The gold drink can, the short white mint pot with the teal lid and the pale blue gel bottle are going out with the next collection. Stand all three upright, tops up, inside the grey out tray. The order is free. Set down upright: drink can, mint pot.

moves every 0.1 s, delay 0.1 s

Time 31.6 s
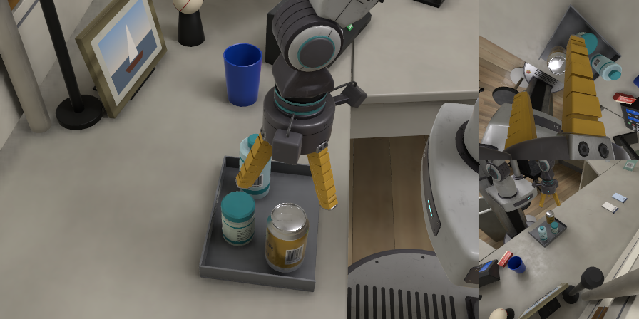C547 R522647376500600500432500573101e565536387

hold
hold
hold
hold
hold
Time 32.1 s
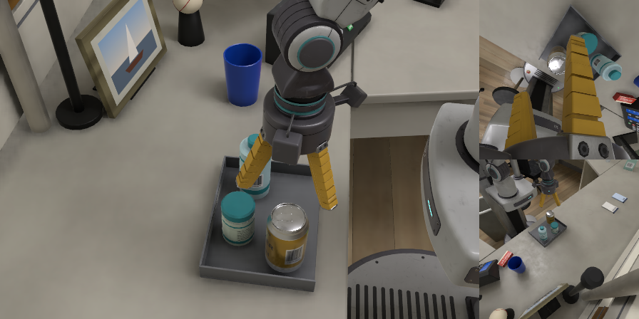C547 R522647376500600500432500573101e565536387

hold
hold
hold
hold
hold
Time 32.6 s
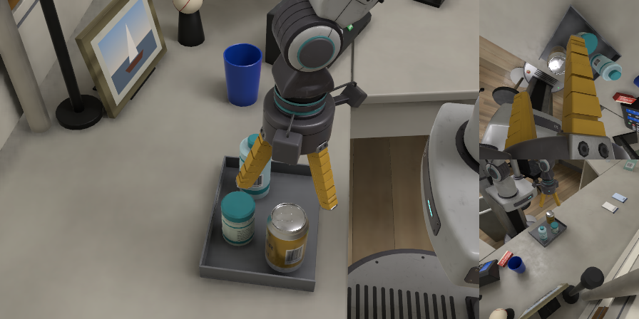C547 R522647376500600500432500573101e565536387

done
